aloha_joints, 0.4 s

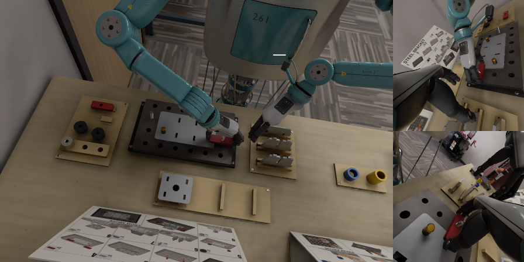R joints 51 41 -79 104 77 -49 -38, 357 -82 52, 1 1 -100, -1 100 1, 70, tips 15 4 125, 21 89 126, 4 89 125. L joints 92 29 -119 129 29 -57 83, 347 32 139, 0 0 -100, -76 65 0, 83, tips 15 2 125, 24 -96 125, 7 -96 125. Torso joints 416. Base. Camera 766 -187 800, -49 2 -87, -12 99 10
[1.604, 0.507, -2.076, 2.257, 0.513, -1.000, 1.449, 0.87, 0.015, 0.002, 0.125, 0.024, -0.096, 0.125, 0.007, -0.096, 0.125, 0.894, 0.723, -1.380, 1.823, 1.346, -0.849, -0.662, 0.73, 0.015, 0.004, 0.125, 0.021, 0.089, 0.126, 0.004, 0.089, 0.125, 0.416, 0.000, 0.000, 0.000]

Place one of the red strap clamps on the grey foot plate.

[1.605, 0.507, -2.075, 2.256, 0.514, -1.000, 1.448, 0.87, 0.015, 0.002, 0.125, 0.024, -0.096, 0.125, 0.007, -0.096, 0.125, 0.889, 0.723, -1.378, 1.814, 1.360, -0.842, -0.678, 0.79, 0.015, 0.000, 0.124, 0.021, 0.092, 0.126, 0.004, 0.092, 0.125, 0.416, 0.000, 0.000, 0.000]
